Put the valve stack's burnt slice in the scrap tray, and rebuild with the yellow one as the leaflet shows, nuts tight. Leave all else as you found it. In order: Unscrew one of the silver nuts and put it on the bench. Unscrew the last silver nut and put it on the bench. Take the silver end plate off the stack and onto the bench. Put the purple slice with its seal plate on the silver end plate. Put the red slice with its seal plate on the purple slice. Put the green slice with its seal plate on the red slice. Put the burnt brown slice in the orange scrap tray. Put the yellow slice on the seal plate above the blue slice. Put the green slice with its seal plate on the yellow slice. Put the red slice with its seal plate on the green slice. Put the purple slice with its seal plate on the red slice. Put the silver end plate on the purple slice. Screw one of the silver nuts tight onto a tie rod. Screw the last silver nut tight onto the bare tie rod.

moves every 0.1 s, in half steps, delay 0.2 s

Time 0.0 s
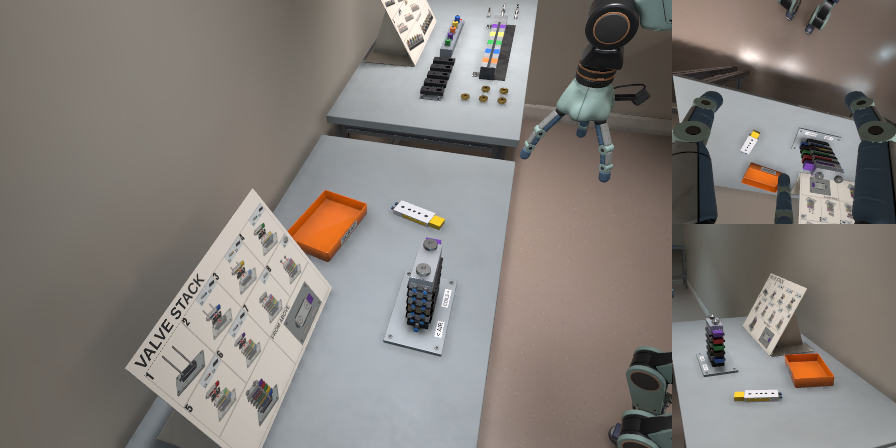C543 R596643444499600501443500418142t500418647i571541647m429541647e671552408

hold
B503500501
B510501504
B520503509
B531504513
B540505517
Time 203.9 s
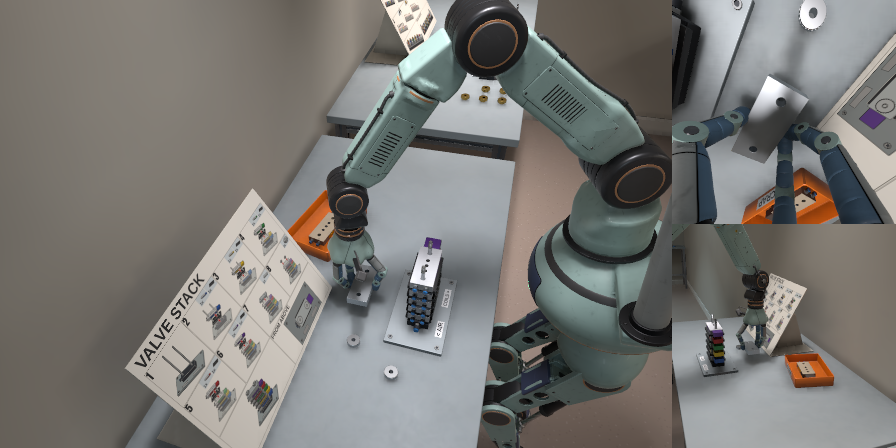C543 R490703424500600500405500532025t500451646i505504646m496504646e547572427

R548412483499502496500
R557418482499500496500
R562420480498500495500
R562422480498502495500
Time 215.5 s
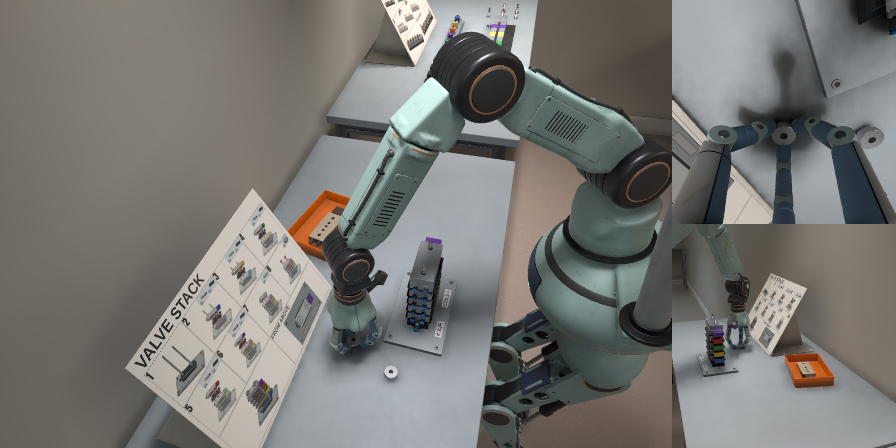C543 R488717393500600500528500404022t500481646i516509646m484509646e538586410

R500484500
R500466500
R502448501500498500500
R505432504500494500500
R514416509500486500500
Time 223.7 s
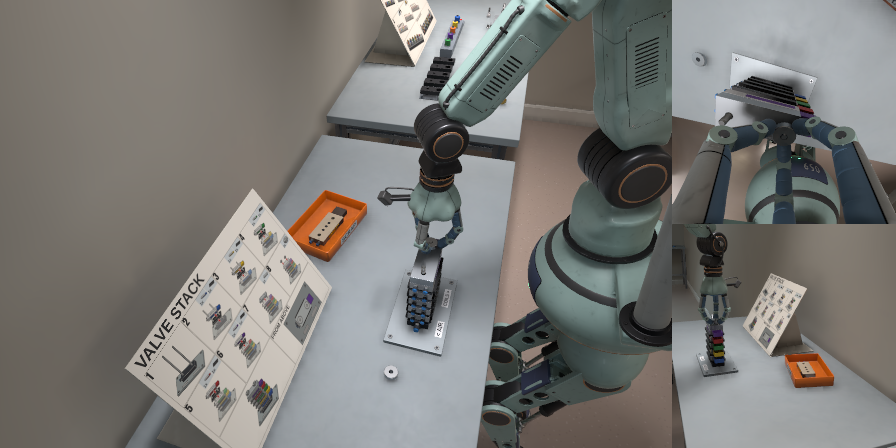C543 R529676420500600500579500561022t500482646i516510646m484509646e587550428

hold
hold
hold
R500502500500490500500t500506498i490496496m510495496
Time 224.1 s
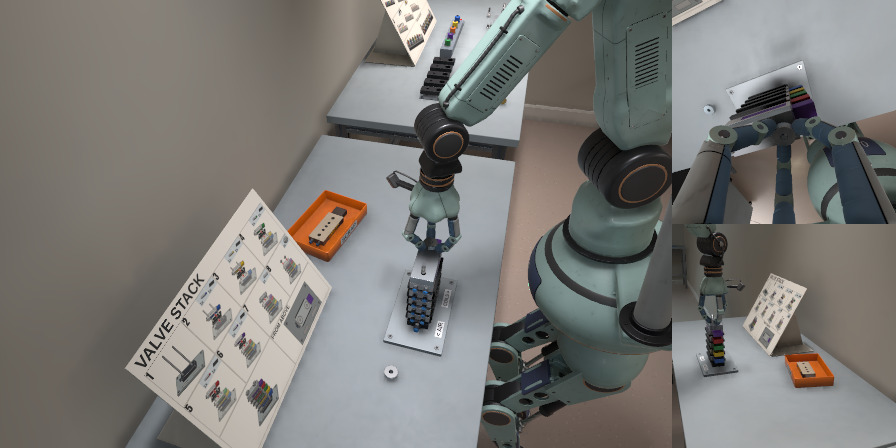C543 R529676420499600500593501536022t500482646i516510646m484509646e587550428

R500502500500472500500t500499500i499500500m501500500
R500502500500436500500t500498500i502501500m498501500
R500502500500402500500t500496500i504502500m497503500
R500500500500384500500
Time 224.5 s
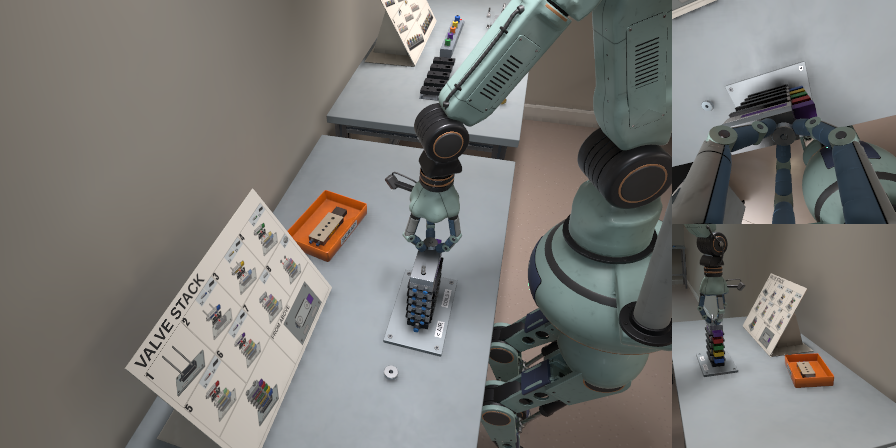C543 R529676420499600500587501549024t500480646i517511646m482509647e587550428

R500498500500380500500
R500498500500380500500t500499500i502500500m498501500
R500500500500382500500t500498500i502500500
R500500500498384499500
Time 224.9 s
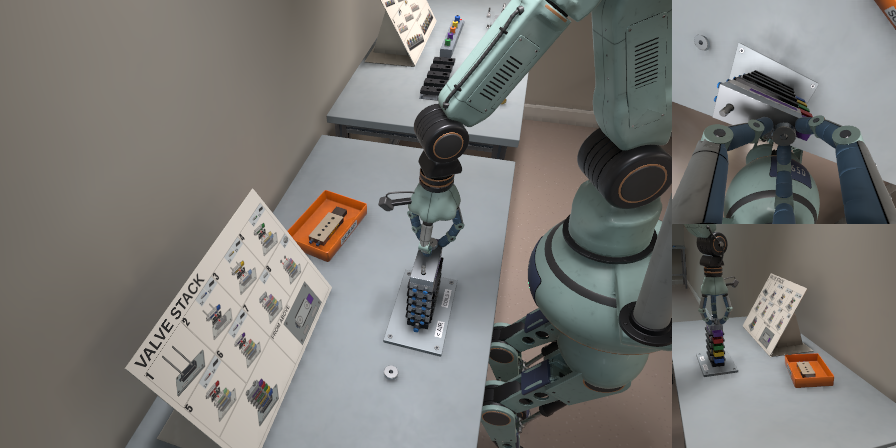C543 R529676420500600500520500598031t500477646i520513646m480512647e587550428

R500500500498382499500
R500500500500380500500
R500500500500380500500t500499501
R500498500498382499500
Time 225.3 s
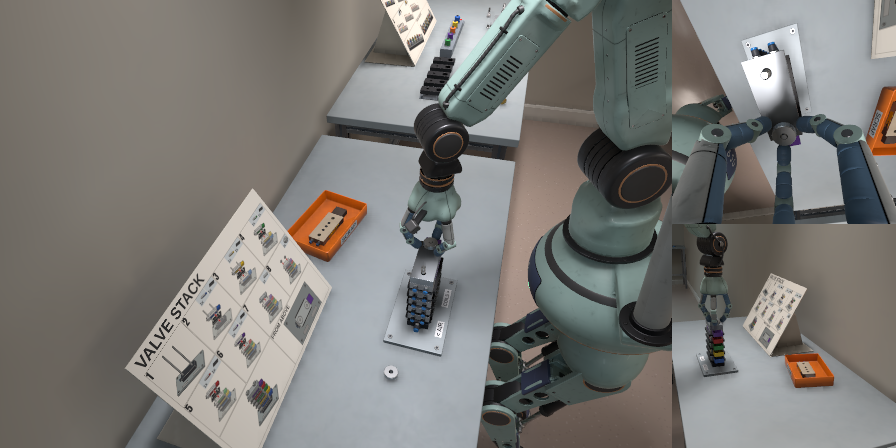C543 R529676420500600500437500578034t500475646i522512646m479512647e587550428

R500498500498384499500
R500500500500382500500
R500500500500382500500
R500500500500380500500
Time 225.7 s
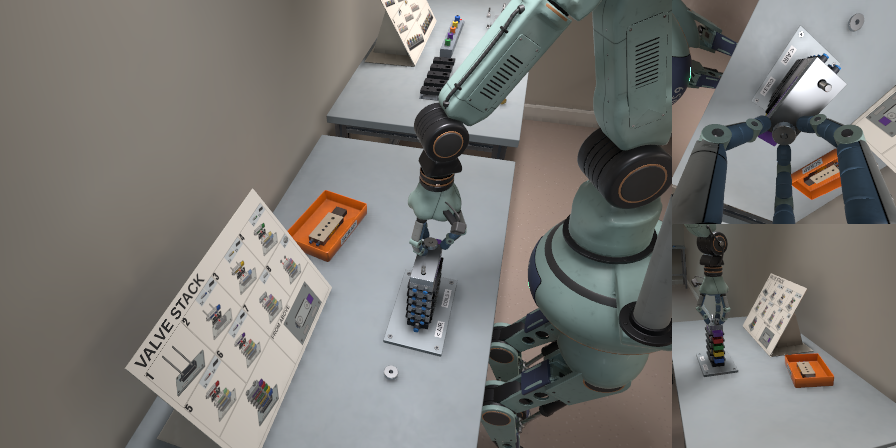C543 R529676420500600500400500501035t500474647i522512646m478512647e587549428

R500500500500382500500
R500500500500380500500
R500500500498382499500
R500500500498384499500
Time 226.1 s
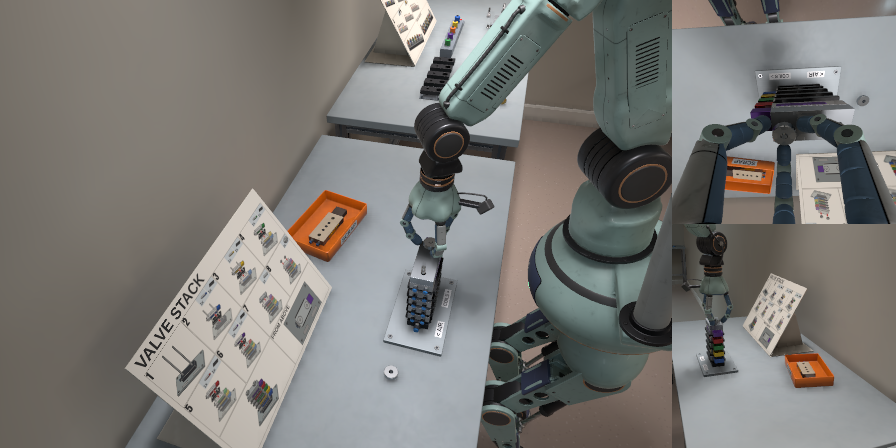C543 R529676420500600500437500422035t500474647i522512646m478512647e587549428

R500500500500382500500
R500500500500382500500
R500498500500382500500
R500498500500382500500
